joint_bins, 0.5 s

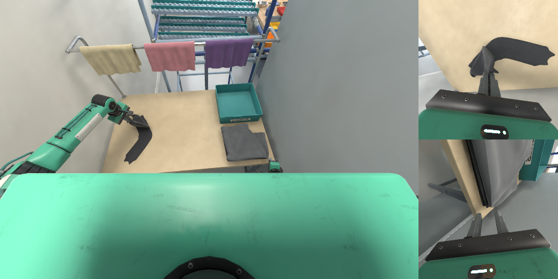R joints -30 12 2 102 -13 -26 -70, 396 -372 74, 73 -18 -65, 67 5 74, 30. L joints 27 51 -36 81 51 -68 82, 620 488 211, 27 2 -96, -89 40 -24, 3. Torso joints 929. Base. Head 0 62. Camera 118 1 901, 47 0 -88, 0 -100 0

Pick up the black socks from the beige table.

128 128 128 128 128 128 128 69 117 132 121 130 132 132 129 0 128 128 128 128 128 128
